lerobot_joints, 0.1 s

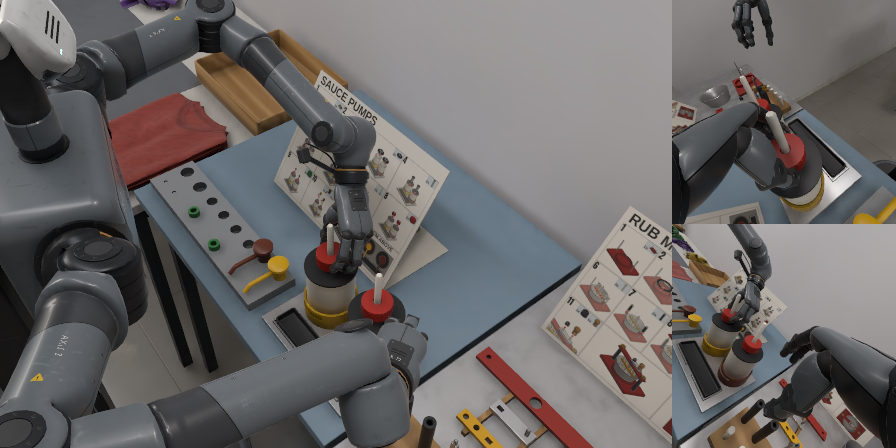R joints 81 128 -90 126 151 -42 -57, 430 -355 1143, 12 24 -96, 68 68 26, 73, tips 16 2 123, 28 91 125, 6 91 124, -13 40 66. L joints 83 47 -84 102 126 -48 -25, 454 -54 1039, -37 -3 -93, -7 100 -1, 48, tips 16 -14 124, 26 -79 124, 6 -78 124, -14 -42 57. Torso joints 757. Base. Camera 195 -784 1967, 23 63 -74, 94 -35 0
{"right_j1.pos": 81.2, "right_j2.pos": 128.2, "right_j3.pos": -89.8, "right_j4.pos": 126.0, "right_j5.pos": 151.0, "right_j6.pos": -42.2, "right_j7.pos": -57.1, "right_grip.pos": 76, "right_thumb_x.pos": 16.2, "right_thumb_y.pos": 2.1, "right_thumb_z.pos": 123.4, "right_index_x.pos": 27.6, "right_index_y.pos": 90.8, "right_index_z.pos": 124.8, "right_middle_x.pos": 5.6, "right_middle_y.pos": 91.4, "right_middle_z.pos": 124.4, "right_ring_x.pos": -13.1, "right_ring_y.pos": 40.5, "right_ring_z.pos": 66.3, "left_j1.pos": 82.7, "left_j2.pos": 47.1, "left_j3.pos": -84.2, "left_j4.pos": 102.1, "left_j5.pos": 125.8, "left_j6.pos": -48.4, "left_j7.pos": -24.7, "left_grip.pos": 50, "left_thumb_x.pos": 16.3, "left_thumb_y.pos": -13.7, "left_thumb_z.pos": 123.7, "left_index_x.pos": 26.4, "left_index_y.pos": -78.6, "left_index_z.pos": 124.4, "left_middle_x.pos": 5.6, "left_middle_y.pos": -77.9, "left_middle_z.pos": 124.5, "left_ring_x.pos": -13.5, "left_ring_y.pos": -42.4, "left_ring_z.pos": 57.1, "t1.pos": 757.4, "forward.pos": 0.0, "left.pos": 0.0, "turn_left.pos": 0.0}

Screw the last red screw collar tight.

{"right_j1.pos": 81.2, "right_j2.pos": 128.1, "right_j3.pos": -89.7, "right_j4.pos": 126.0, "right_j5.pos": 150.9, "right_j6.pos": -42.2, "right_j7.pos": -57.0, "right_grip.pos": 75, "right_thumb_x.pos": 16.4, "right_thumb_y.pos": 2.2, "right_thumb_z.pos": 123.4, "right_index_x.pos": 28.1, "right_index_y.pos": 90.6, "right_index_z.pos": 124.8, "right_middle_x.pos": 5.6, "right_middle_y.pos": 91.2, "right_middle_z.pos": 124.4, "right_ring_x.pos": -13.3, "right_ring_y.pos": 40.4, "right_ring_z.pos": 66.0, "left_j1.pos": 82.4, "left_j2.pos": 43.7, "left_j3.pos": -82.7, "left_j4.pos": 97.1, "left_j5.pos": 128.5, "left_j6.pos": -55.2, "left_j7.pos": -31.9, "left_grip.pos": 35, "left_thumb_x.pos": 16.6, "left_thumb_y.pos": -30.4, "left_thumb_z.pos": 121.7, "left_index_x.pos": 25.5, "left_index_y.pos": -70.1, "left_index_z.pos": 123.4, "left_middle_x.pos": 5.6, "left_middle_y.pos": -70.8, "left_middle_z.pos": 122.6, "left_ring_x.pos": -13.3, "left_ring_y.pos": -41.7, "left_ring_z.pos": 57.7, "t1.pos": 757.2, "forward.pos": 0.2, "left.pos": 0.0, "turn_left.pos": 0.0}
